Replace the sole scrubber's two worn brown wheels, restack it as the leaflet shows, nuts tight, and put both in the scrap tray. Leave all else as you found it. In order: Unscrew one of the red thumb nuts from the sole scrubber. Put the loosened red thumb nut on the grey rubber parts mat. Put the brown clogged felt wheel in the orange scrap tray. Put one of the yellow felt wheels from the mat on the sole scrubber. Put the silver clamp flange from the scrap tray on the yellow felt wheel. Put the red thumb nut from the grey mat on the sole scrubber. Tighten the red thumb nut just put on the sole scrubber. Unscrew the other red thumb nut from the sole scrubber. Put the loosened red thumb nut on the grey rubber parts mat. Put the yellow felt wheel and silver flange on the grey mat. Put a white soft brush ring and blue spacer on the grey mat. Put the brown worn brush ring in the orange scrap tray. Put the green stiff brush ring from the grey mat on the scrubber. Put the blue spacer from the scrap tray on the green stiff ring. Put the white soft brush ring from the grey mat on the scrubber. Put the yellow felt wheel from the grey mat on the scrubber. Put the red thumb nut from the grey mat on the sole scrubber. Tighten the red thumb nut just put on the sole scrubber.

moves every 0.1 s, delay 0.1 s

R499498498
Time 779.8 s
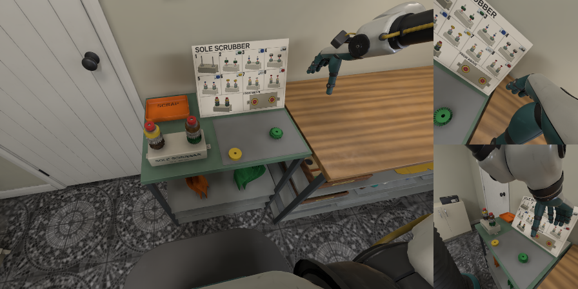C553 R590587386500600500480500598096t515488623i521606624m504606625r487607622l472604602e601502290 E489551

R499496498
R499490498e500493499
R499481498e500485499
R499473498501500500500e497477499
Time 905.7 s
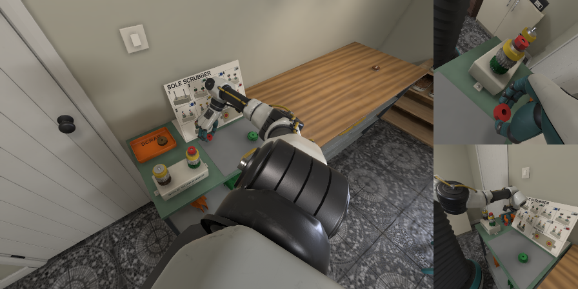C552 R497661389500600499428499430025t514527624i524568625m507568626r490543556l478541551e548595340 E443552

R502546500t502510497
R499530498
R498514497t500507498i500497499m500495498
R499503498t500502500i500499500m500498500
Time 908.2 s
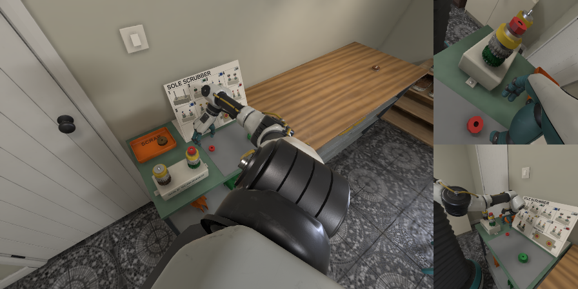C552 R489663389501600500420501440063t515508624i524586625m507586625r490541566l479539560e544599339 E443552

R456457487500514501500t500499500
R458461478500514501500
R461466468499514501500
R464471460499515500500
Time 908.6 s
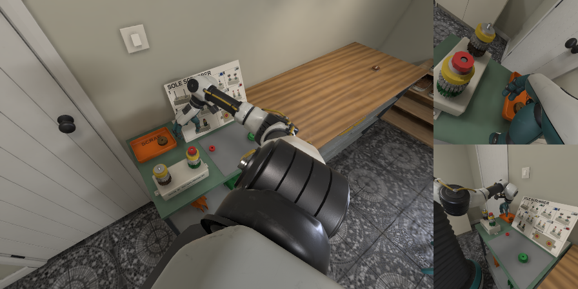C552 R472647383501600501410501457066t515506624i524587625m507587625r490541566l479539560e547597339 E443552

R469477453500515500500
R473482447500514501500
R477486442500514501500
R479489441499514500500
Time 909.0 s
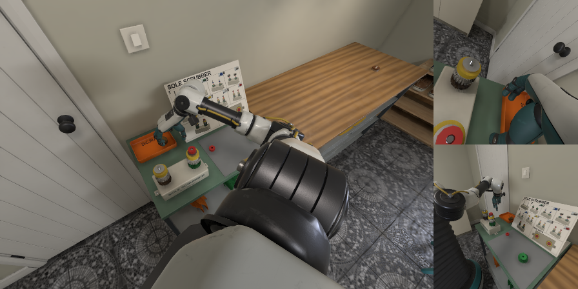C552 R460638365500600500403501475066t515506624i524587625m507587625r490541566l479539560e551600335 E443552

R479489441499514500500
R481493448500512500500
R486503461500510500500
R491515475500507500500
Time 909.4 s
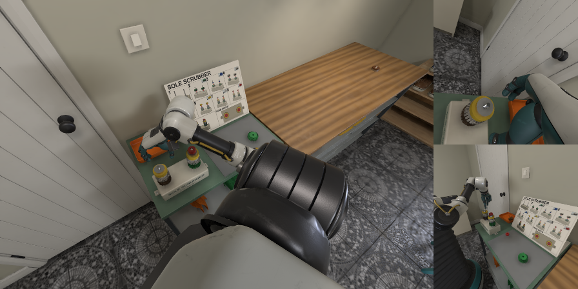C552 R453635343500600500400500493066t515506624i524587625m507587625r490541566l479539560e545617320 E443552

R496528488
R499532496t500506500i500494500m500495500
R500523500
R499511499t500511500i500494500m500490500
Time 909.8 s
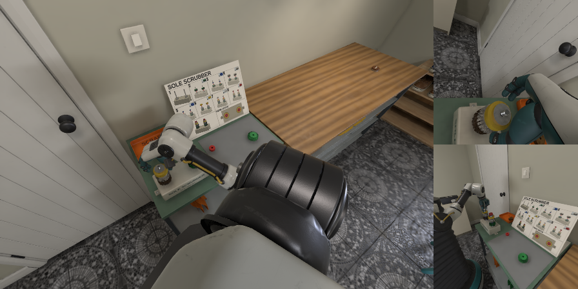C552 R452646339500600500400500498060t515509624i524584625m507584625r490541566l479539560e539626304 E443552

R499504499t500505500i500495500m500495500
R499502498t500504500i500495500m500495500
R499500499t501500500i500500501m500499500
Rt500504499i500499500m500497499r500500499l500501499
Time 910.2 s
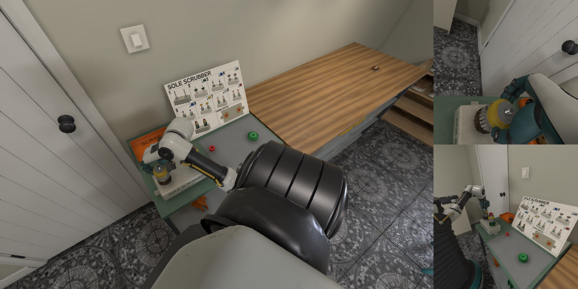C552 R452648339500600500400500498048t515515624i524577625m507578625r490541566l479539560e539627302 E443552

Rt501509499i499497500m500496499r500500497l500500497
Rt500511499i499496499m500495499
Rt500512499i499495500m500493499r500500497l501500497
Rr500500497
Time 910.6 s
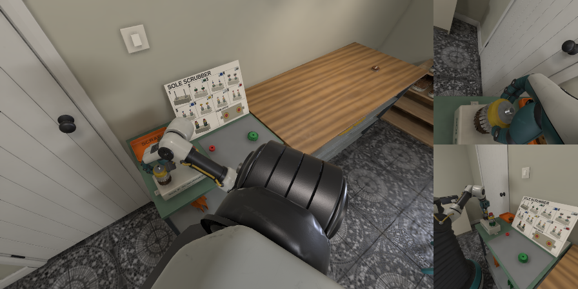C552 R452648339500600500400500498044t515517624i523577625m507577625r490541563l479539557e539627302 E443552

R499500499t500510499i500494500m500492499l501501498
R498500500r500500497l500500498
Ri500495499l500500498
Rt500510498i499497499m499494498r500501497l500500498
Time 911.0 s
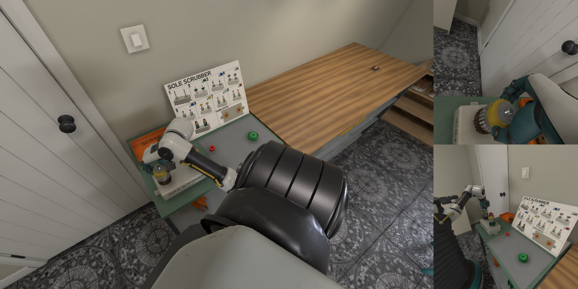C552 R451648339500600500400500498044t515516625i524575626m507576626r490541560l479539554e539627302 E443552

Rt500509499m499495499l500501498
hold
R499499500t500513498i500496500m500494499r499501499l500501499
R499482499t500514498l500501499
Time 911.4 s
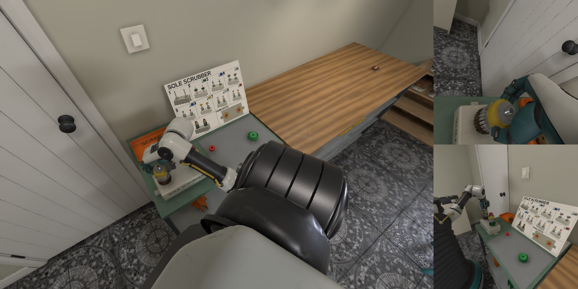C552 R451648339500600500400500498045t515516624i523576625m506576625r490541557l479540552e538627302 E443552

R500461499r500501499
R501457502500504500500m500493498r500501499l500501499
R503471507500508500500t500512498
R506484516500513500500
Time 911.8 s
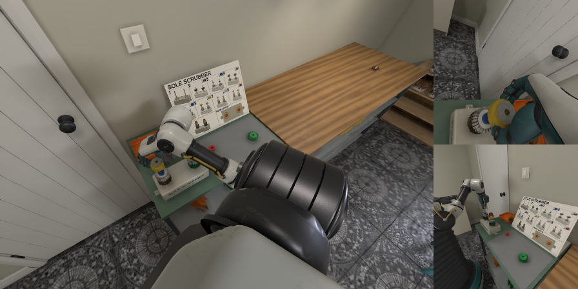C552 R452636340500600500400500501045t515517624i524576626m506577626r490543556l478542551e539624308 E443552

R510490524500517500500
R513494529500520499500
R514496531500520500500
R513497530500520500500
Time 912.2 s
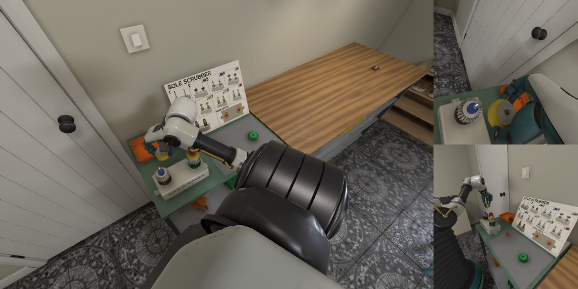C552 R456633350500600500403500525045t515517624i524576626m506577625r490543556l478542551e545619316 E443552

R513497530500520500500
R514498529500520500500
R515499529501520500500
R516500528501520500500
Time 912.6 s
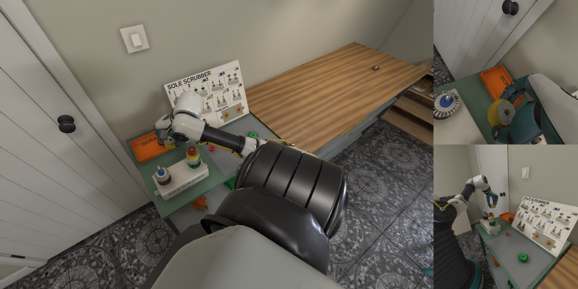C552 R462632362500600499414500550045t515517624i524576626m506577625r490543556l478542551e554610324 E443552

R516502527500520500500
R517504527500520500500
R517506527500520499500
R517509526501520499500
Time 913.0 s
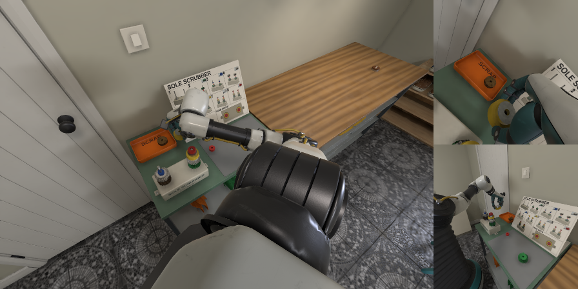C552 R469634374499600499431500572045t515517624i524576626m506577625r490543556l478542551e560603328 E443552

R518511525501520499500
R519513523501520500500
R519514523500520500500
R520516521500520500500
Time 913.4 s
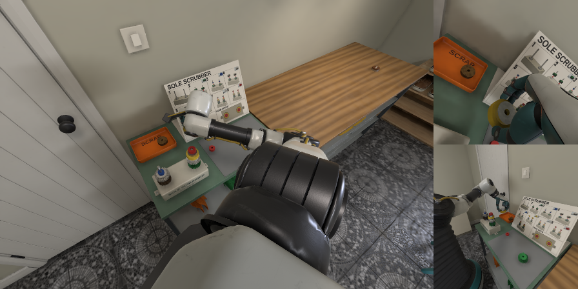C552 R477639384500600500453500588045t515517624i524576626m506577625r490543556l478542551e561602328 E443552

R521518519500520500500
R521520516501520499500
R520521515501520499500
R521523514500520499500t501512498i499495499
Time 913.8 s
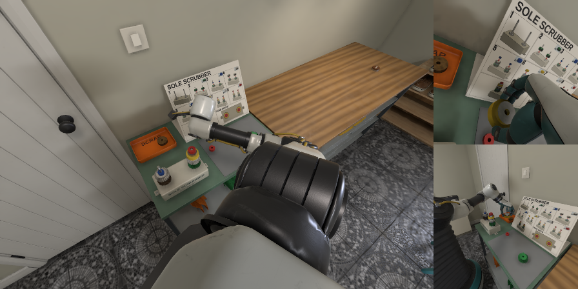C552 R485647392500600499480501598044t515517624i524576626m506577625r490543556l478542551e560605326 E443552

R523525515500518500500
R527529517501512500500
R533536520
R536539523
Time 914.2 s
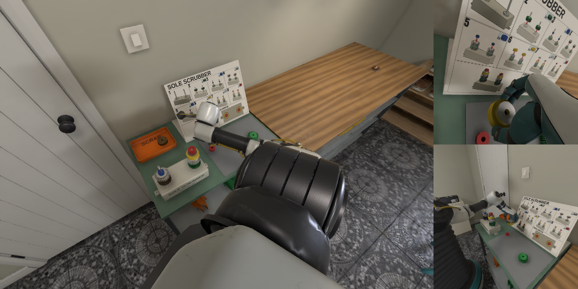C552 R495658399499600499501501600044t516517624i523576625m506577625r490543556l478542551e559609323 E443552

R534538523
R528537520
R520535514
R510526507
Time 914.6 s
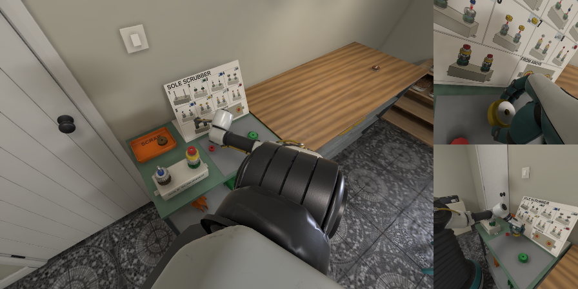C552 R508674407500600499501501600044t516517624i523576625m506577625r490543556l478542551e560608322 E443552

R503515501t500511499m500494499
R499506499t500504500i500498500m500497500
R499502499t500499500i500501500m500501500
R499500499t500498500i500503500m500503500
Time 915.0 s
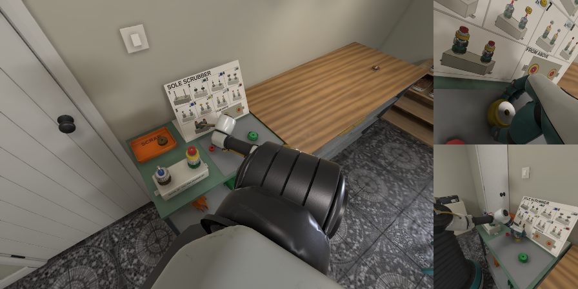C552 R510681409499600500501500600046t515516625i524576625m506577626r490543556l478542551e557612320 E443552

Rt500496500i500505500m500505500
Rt500490500i500510500m500510500r500500503l500499503
Rt500492500m500508500r500499504
Rr500497505l501498506
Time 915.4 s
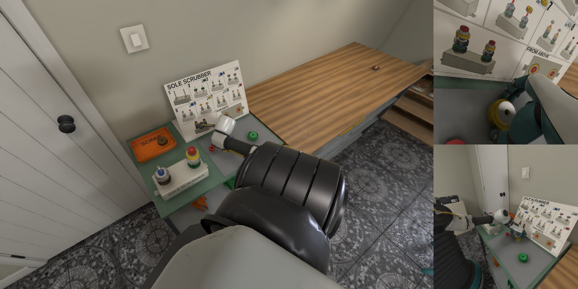C552 R510681409500600500501500600061t515508625i524584626m506585626r490543558l478541552e556612320 E443552

Rt500499500r500498505l500499503
R499488499r500500504l500500503
R499473498t500499500i500501500m500501500r500501503l500500502
R492461494r500500502
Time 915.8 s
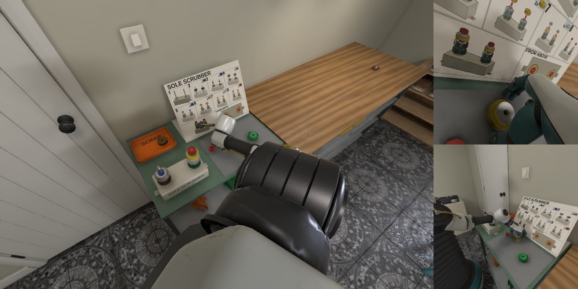C552 R510679408500600500501500600066t515506625i524587625m506588626r490541564l478540557e557611320 E443552

R481457487t500499500i500502500m500501500r500500502
R469456481t500499500m500501500r500499501l501500501
R463459477
R461461475499499500500
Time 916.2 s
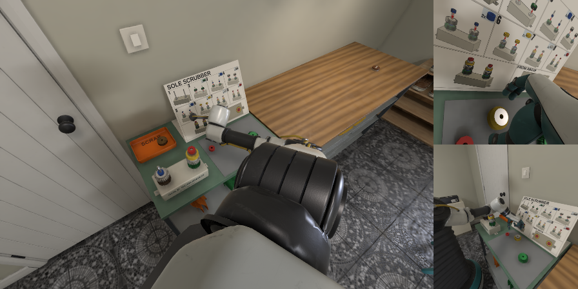C552 R501662403499600500501500600069t515505625i524589625m506589626r490540566l479540559e562605324 E443552

R462463475499496500500l500499501
R467466477499490499500
R473472480500484499500
R477476482500480500500
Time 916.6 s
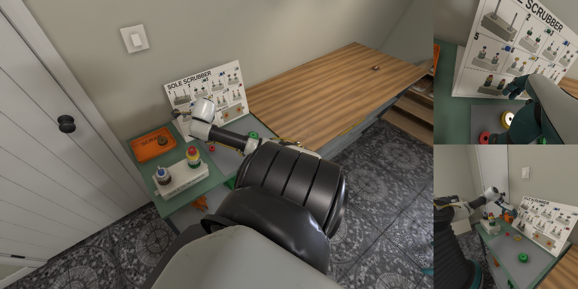C552 R488649394500600500492500600069t515505625i524589625m506589626r490540566l479539560e558608324 E443552

R479477483500479500500
R479478481499479500500
R479480479499479500500
R479483477500480501500
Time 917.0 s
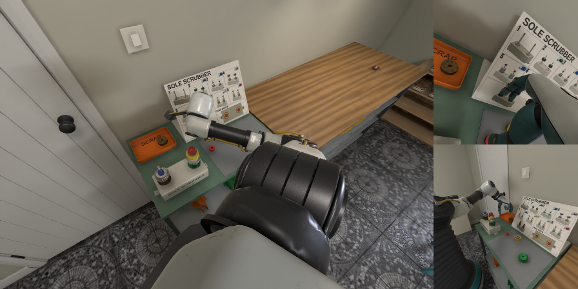C552 R480640387500600500464500593069t515505625i524589625m506589626r490540566l478539560e560604327 E443552

R478486476500480501500
R478488475500479500500
R478489473499479500500
R479491472499479500500
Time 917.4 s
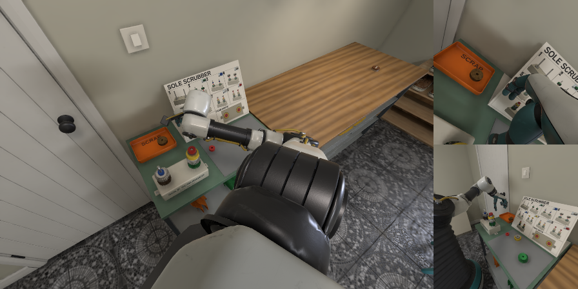C552 R472635377500600500439500579069t515505625i524589625m506589626r490540566l478539560e560603328 E443552

R480492471500480500500
R481493471500480500500
R481494470500480500500
R482497468499479500500
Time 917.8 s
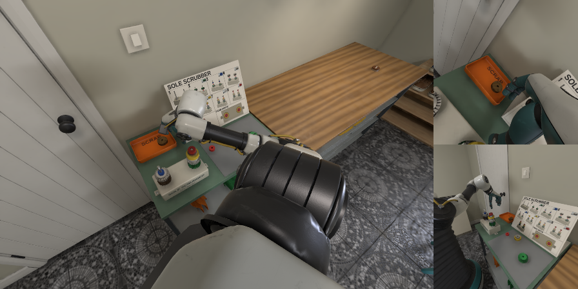C552 R464632366500600500419500559069t515505625i524589625m506589626r490540566l478539560e557607326 E443552

R482499467500479500500
R484500467500479500500
R484500467500479501500
R484501469499480500500
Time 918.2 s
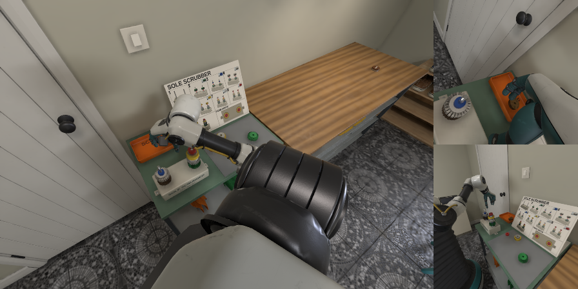C552 R458632353501600500406500533069t515505625i524589625m506589626r490540566l478539560e550615320 E443552

R484502469499480500500
R486504473500481500500
R489508477500484500500
R493518486500489500500
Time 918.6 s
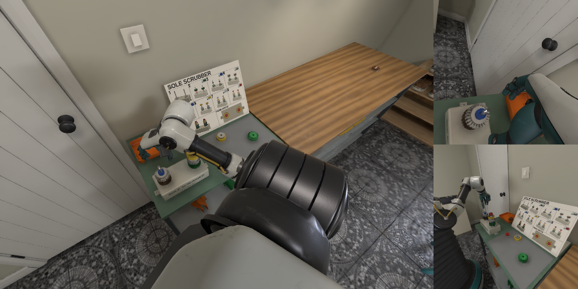C552 R453634342500600500400500507069t515505625i524589625m506589626r490540566l478539560e541622312 E443552

R496532493500493500500
R499543498
R499546499t500501500i500499500m500499500
R499536499500500500500t500504500i500495500m500495500
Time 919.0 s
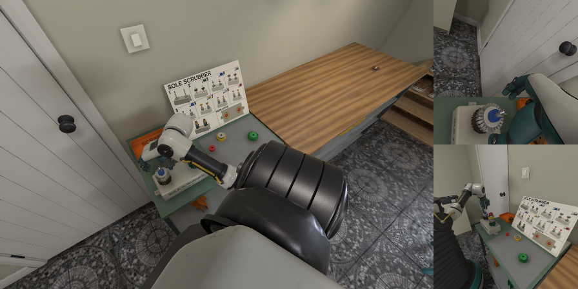C552 R452647339500600500400500498069t515505625i524589625m506589626r490540566l478539560e538626304 E443552

R499521499t500506500i500494500m500494500
R499508499t500511500i500489500m500489500
R500503499t500503500i500499500m500498500
R500501499t500507500i500497500m500496499r500501498l500501498
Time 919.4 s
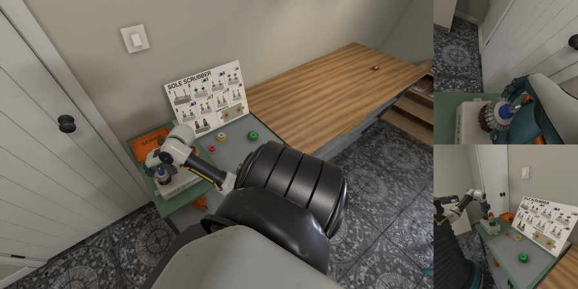C552 R451656339500600500400500498052t515512625i524580626m506580626r490540566l478539560e539628299 E443552

Rt500510499i500496500m500496499r500500497l501500497
Rt500511499i500494500m500494499r500500497l501501497
Rt500511498i499493499m500493499r500500497l501501497
Rt501511499m500493499r500500497
